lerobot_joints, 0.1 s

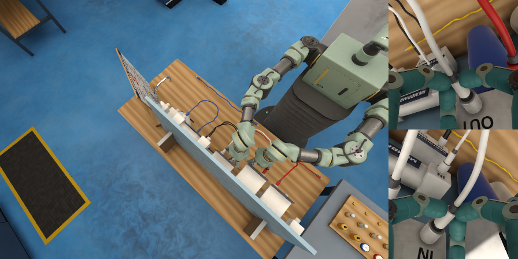R joints 98 9 -86 36 131 -114 -29, 679 -117 336, 7 10 -99, -8 99 10, 7, tips 0 -15 132, 7 7 132, -5 9 131. L joints 95 2 -85 56 124 -107 -1, 619 -35 307, 11 -10 -99, -1 99 -10, 8, tips 0 15 133, 9 -6 132, -3 -9 131. Torso joints 391. Base. Camera 920 -105 1301, -20 -26 -94, -69 72 -5
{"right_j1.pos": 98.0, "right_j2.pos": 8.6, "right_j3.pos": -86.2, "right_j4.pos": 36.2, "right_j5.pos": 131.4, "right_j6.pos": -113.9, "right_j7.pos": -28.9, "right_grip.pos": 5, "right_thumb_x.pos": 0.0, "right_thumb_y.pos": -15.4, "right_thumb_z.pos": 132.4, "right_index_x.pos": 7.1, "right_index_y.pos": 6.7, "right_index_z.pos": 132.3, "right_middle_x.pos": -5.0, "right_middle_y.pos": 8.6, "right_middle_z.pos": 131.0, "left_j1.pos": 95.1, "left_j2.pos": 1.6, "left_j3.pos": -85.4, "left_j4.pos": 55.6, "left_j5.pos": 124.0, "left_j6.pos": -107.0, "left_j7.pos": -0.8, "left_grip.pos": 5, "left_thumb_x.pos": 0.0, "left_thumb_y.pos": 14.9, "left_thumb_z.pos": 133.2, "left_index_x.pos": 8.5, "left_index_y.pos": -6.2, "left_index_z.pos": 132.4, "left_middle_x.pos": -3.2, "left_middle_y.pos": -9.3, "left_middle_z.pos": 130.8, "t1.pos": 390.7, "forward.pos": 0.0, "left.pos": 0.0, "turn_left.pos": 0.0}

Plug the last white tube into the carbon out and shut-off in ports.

{"right_j1.pos": 97.7, "right_j2.pos": 12.4, "right_j3.pos": -86.5, "right_j4.pos": 45.3, "right_j5.pos": 125.0, "right_j6.pos": -106.3, "right_j7.pos": -27.2, "right_grip.pos": 0, "right_thumb_x.pos": 0.0, "right_thumb_y.pos": -0.4, "right_thumb_z.pos": 123.5, "right_index_x.pos": -8.5, "right_index_y.pos": -4.9, "right_index_z.pos": 117.8, "right_middle_x.pos": 5.5, "right_middle_y.pos": -3.4, "right_middle_z.pos": 119.0, "left_j1.pos": 94.8, "left_j2.pos": 3.3, "left_j3.pos": -85.9, "left_j4.pos": 60.8, "left_j5.pos": 117.0, "left_j6.pos": -102.5, "left_j7.pos": 0.8, "left_grip.pos": 0, "left_thumb_x.pos": 0.0, "left_thumb_y.pos": -1.1, "left_thumb_z.pos": 122.2, "left_index_x.pos": -7.6, "left_index_y.pos": 4.7, "left_index_z.pos": 117.4, "left_middle_x.pos": 6.7, "left_middle_y.pos": 3.7, "left_middle_z.pos": 117.7, "t1.pos": 390.8, "forward.pos": -0.2, "left.pos": 0.0, "turn_left.pos": 0.0}
